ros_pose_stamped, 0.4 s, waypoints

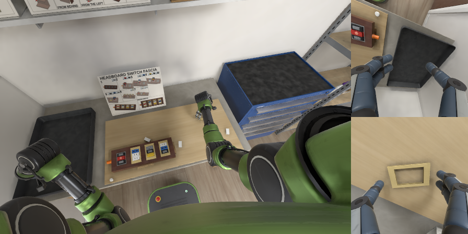R 604 -350 51, 0 0 -100, -62 79 0, 111, tips 0 -64 146, 12 64 147, -12 64 147. L 334 465 292, 16 19 -97, -26 95 14, 70, tips 0 44 146, 12 -43 146, -12 -43 147. Base. Head -14 59. Camera 99 -16 922, 50 -12 -86, -24 -97 0
right_pose: {position: {x: 0.6042, y: -0.3499, z: 0.0512}, orientation: {x: 0.328, y: -0.945, z: 0.000, w: 0.001}}
right_gripper: {position: 0.1111}
right_thumb: {thumb_x: 0.0000, thumb_y: -0.0644, thumb_z: 0.1458}
right_index: {index_x: 0.0115, index_y: 0.0635, index_z: 0.1467}
right_middle: {middle_x: -0.0115, middle_y: 0.0640, middle_z: 0.1466}
left_pose: {position: {x: 0.3341, y: 0.4647, z: 0.2918}, orientation: {x: -0.124, y: 0.984, z: 0.085, w: 0.092}}
left_gripper: {position: 0.0699}
left_thumb: {thumb_x: 0.0000, thumb_y: 0.0439, thumb_z: 0.1459}
left_index: {index_x: 0.0115, index_y: -0.0430, index_z: 0.1465}
left_middle: {middle_x: -0.0115, middle_y: -0.0431, middle_z: 0.1467}
base: {forward: 0.0000, left: 0.0000, turn_left: 0.000}
head: {pan: -0.243, tilt: 1.029}

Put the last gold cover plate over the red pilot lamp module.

right_pose: {position: {x: 0.6032, y: -0.3490, z: 0.0275}, orientation: {x: 0.331, y: -0.944, z: 0.000, w: 0.001}}
right_gripper: {position: 0.1112}
right_thumb: {thumb_x: 0.0000, thumb_y: -0.0647, thumb_z: 0.1457}
right_index: {index_x: 0.0115, index_y: 0.0639, index_z: 0.1467}
right_middle: {middle_x: -0.0115, middle_y: 0.0640, middle_z: 0.1471}
left_pose: {position: {x: 0.3340, y: 0.4647, z: 0.2917}, orientation: {x: -0.124, y: 0.984, z: 0.085, w: 0.092}}
left_gripper: {position: 0.0695}
left_thumb: {thumb_x: 0.0000, thumb_y: 0.0439, thumb_z: 0.1460}
left_index: {index_x: 0.0115, index_y: -0.0433, index_z: 0.1465}
left_middle: {middle_x: -0.0115, middle_y: -0.0430, middle_z: 0.1468}
base: {forward: 0.0000, left: -0.0002, turn_left: 0.000}
head: {pan: -0.240, tilt: 1.029}
